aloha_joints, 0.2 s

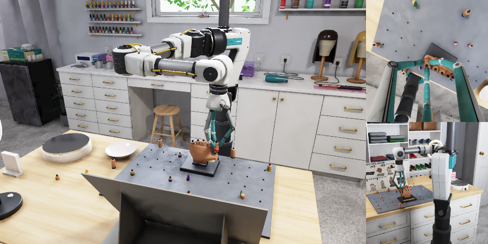R joints 80 72 -82 113 -94 89 -4, 420 -304 130, 0 0 -100, -70 -71 0, 15, tips 0 -15 198, 11 7 198, -12 7 199. Torso joints 443. Base. Camera 1187 -799 611, -83 39 -40, 42 91 -1
[1.400, 1.250, -1.440, 1.968, -1.638, 1.560, -0.075, 0.09, 0.000, -0.015, 0.198, 0.011, 0.007, 0.198, -0.012, 0.007, 0.199, 0.443, 0.000, 0.000, 0.000]

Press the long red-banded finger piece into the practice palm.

[1.399, 1.252, -1.439, 1.969, -1.640, 1.558, -0.074, 0.00, 0.000, -0.007, 0.196, 0.000, 0.000, 0.194, -0.001, -0.001, 0.195, 0.443, 0.000, 0.000, 0.000]
